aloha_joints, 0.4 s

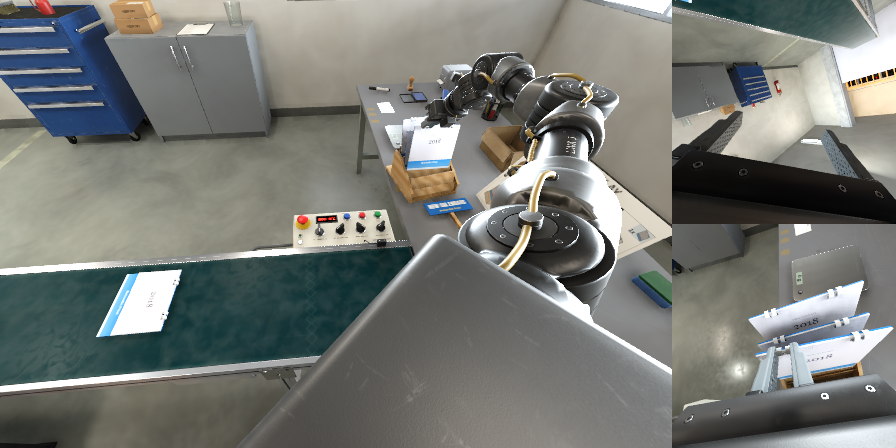R joints 69 86 -70 52 -49 6 -88, 464 -872 243, 59 -26 -77, -52 -85 -11, 18. L joints 45 30 -36 135 -30 -100 45, 586 222 384, 96 15 -22, -2 85 52, 110. Torso joints 694. Base. Head -46 49. Camera 105 -57 687, 46 -47 -75, -72 -70 0
[0.783, 0.517, -0.636, 2.357, -0.523, -1.747, 0.789, 1.00, 1.210, 1.503, -1.226, 0.916, -0.852, 0.106, -1.537, 0.16, 0.694, 0.000, 0.000, 0.000, -0.801, 0.850]

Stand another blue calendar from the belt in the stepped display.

[0.783, 0.517, -0.636, 2.357, -0.523, -1.747, 0.788, 1.00, 1.174, 1.518, -1.240, 0.911, -0.796, 0.153, -1.521, 0.00, 0.694, 0.000, 0.000, 0.000, -0.800, 0.851]
